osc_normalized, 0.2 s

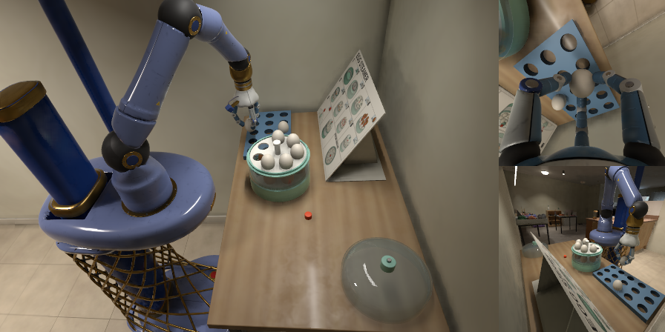R 285 411 111, 1 0 -100, -53 85 0, 37, tips 0 -26 146, 23 14 146, -23 13 146. Base. Camera 518 -543 780, -20 72 -67, 98 15 -13

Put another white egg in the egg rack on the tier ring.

[0.020, -0.049, 0.157, 0.003, -0.004, 0.056, 0.69, 0.000, 0.000, 0.000, 0.000, 0.000, 0.000, 0.000, 0.000, 0.000, 0.000, 0.000, 0.000]
